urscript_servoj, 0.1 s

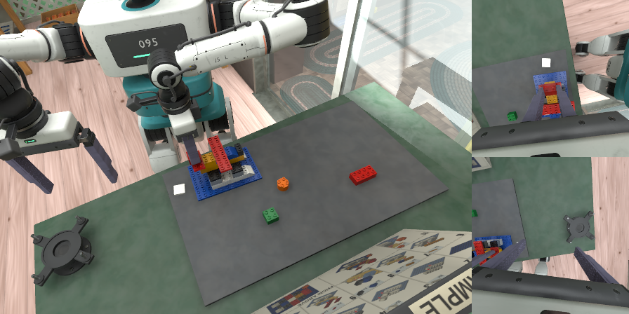R joints 121 29 -103 82 -64 96 -129, 495 -154 237, 0 0 -100, 0 -100 0, 128. L joints 110 27 -97 111 107 -85 5, 380 67 133, 0 0 -100, -98 -22 0, 31. Torso joints 349. Base. Camera 895 177 718, -64 0 -77, 13 99 -10
servoj([2.1069, 0.5056, -1.7960, 1.4230, -1.1178, 1.6840, -2.2503]) # right
rq_move(0) # right
servoj([1.9192, 0.4631, -1.6966, 1.9316, 1.8704, -1.4918, 0.0860]) # left
rq_move(194) # left
set_torso([0.349])
set_base([0.000, 0.000, 0.0000])

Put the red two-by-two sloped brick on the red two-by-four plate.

servoj([1.9123, 0.4724, -1.7015, 1.9405, 1.8610, -1.4876, 0.0859]) # left
rq_move(255) # left
set_base([0.000, 0.000, 0.0001])
